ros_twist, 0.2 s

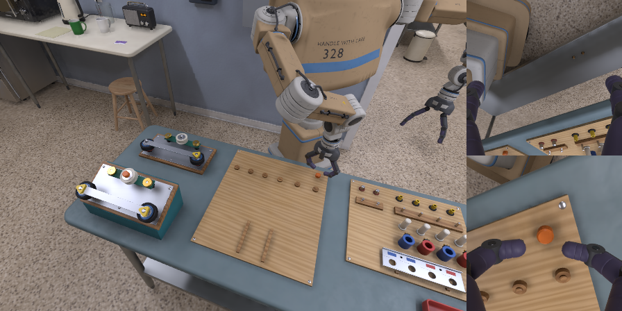R 281 -136 915, 0 0 -100, 91 42 0, 34, tips 0 -26 130, 0 25 131. L 292 342 982, 8 -24 -97, 94 34 0, 126, tips 0 75 146, 0 -74 147. Base. Camera 753 -684 1653, -65 26 -71, 37 93 0

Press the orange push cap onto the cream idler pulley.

right_twist: {linear: {x: 0.003, y: -0.003, z: -0.046}, angular: {x: 0.00, y: 0.00, z: 0.00}}
right_gripper: {position: 0.034}
right_thumb: {thumb_x: 0.000, thumb_y: 0.000, thumb_z: 0.000}
right_index: {index_x: 0.000, index_y: 0.000, index_z: 0.000}
left_twist: {linear: {x: 0.000, y: 0.000, z: 0.000}, angular: {x: 0.00, y: 0.00, z: 0.00}}
left_gripper: {position: 0.126}
left_thumb: {thumb_x: 0.000, thumb_y: 0.000, thumb_z: 0.000}
left_index: {index_x: 0.000, index_y: 0.000, index_z: 0.000}
cmd_vel: {linear: {x: 0.000, y: 0.000}, angular: {z: 0.00}}
